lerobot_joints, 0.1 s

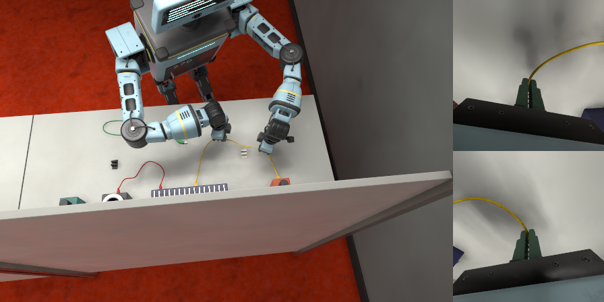R joints 107 26 -88 109 -104 81 35, 462 -36 55, 13 15 -98, -75 66 0, 4. L joints 117 16 -103 64 -71 80 -91, 584 86 54, -15 -13 -98, 69 -72 -1, 4. Torso joints 421. Base. Camera 989 -362 1341, -33 22 -92, 50 87 3
{"right_j1.pos": 107.0, "right_j2.pos": 25.5, "right_j3.pos": -88.4, "right_j4.pos": 108.9, "right_j5.pos": -104.1, "right_j6.pos": 81.2, "right_j7.pos": 35.2, "right_grip.pos": 4, "left_j1.pos": 117.1, "left_j2.pos": 16.1, "left_j3.pos": -102.7, "left_j4.pos": 64.2, "left_j5.pos": -71.5, "left_j6.pos": 80.2, "left_j7.pos": -91.0, "left_grip.pos": 4, "t1.pos": 420.6, "forward.pos": 0.0, "left.pos": 0.0, "turn_left.pos": 0.0}

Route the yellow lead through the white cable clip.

{"right_j1.pos": 107.8, "right_j2.pos": 27.1, "right_j3.pos": -89.1, "right_j4.pos": 105.9, "right_j5.pos": -102.1, "right_j6.pos": 79.1, "right_j7.pos": 26.7, "right_grip.pos": 6, "left_j1.pos": 117.3, "left_j2.pos": 17.2, "left_j3.pos": -103.1, "left_j4.pos": 65.4, "left_j5.pos": -71.5, "left_j6.pos": 78.2, "left_j7.pos": -83.0, "left_grip.pos": 6, "t1.pos": 419.5, "forward.pos": 0.0, "left.pos": 0.0, "turn_left.pos": 0.0}
